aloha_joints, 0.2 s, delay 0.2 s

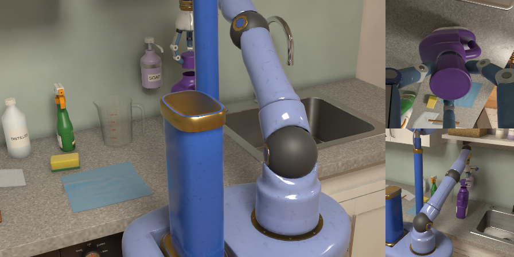R joints -73 50 51 34 -38 104 -150, 83 579 303, 0 2 -100, -34 -94 -2, 50, tips 0 -32 145, 28 17 146, -31 16 146. Torso joints 594. Camera -484 -774 719, 35 84 -41, 92 -40 -3
[-1.279, 0.876, 0.884, 0.587, -0.668, 1.818, -2.624, 0.35, 0.000, -0.032, 0.145, 0.028, 0.017, 0.146, -0.031, 0.016, 0.146, 0.594]

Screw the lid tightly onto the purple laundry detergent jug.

[-1.275, 0.890, 0.883, 0.595, -0.663, 1.813, -2.622, 0.25, 0.000, -0.008, 0.135, -0.008, 0.000, 0.127, 0.006, -0.003, 0.125, 0.594]
